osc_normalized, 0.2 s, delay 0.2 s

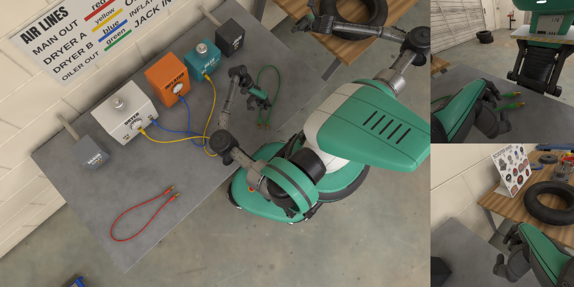R 486 -413 158, 50 39 -77, 25 -92 -30, 13, tips 18 27 106, 17 67 107, 7 44 74, -10 40 66, -22 39 59. L 329 -33 62, -37 37 -85, 68 73 2, 13, tips 17 -27 106, 17 -67 107, 7 -43 74, -10 -40 66, -21 -39 59. Base. Camera 124 448 1347, 17 -17 -97, -69 -72 1

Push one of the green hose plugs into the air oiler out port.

[0.000, 0.000, 0.000, 0.000, 0.000, 0.000, 0.72, 0.000, 0.000, 0.000, 0.000, 0.000, 0.000, 0.000, 0.000, 0.000, 0.000, 0.000, 0.000, 0.000, 0.000, 0.000, -0.038, -0.009, -0.070, 0.001, 0.007, -0.023, 0.73, 0.000, 0.000, 0.000, 0.000, 0.000, 0.000, 0.000, 0.000, 0.000, 0.000, 0.000, 0.000, 0.000, 0.000, 0.000, 0.000, 0.000, 0.000]
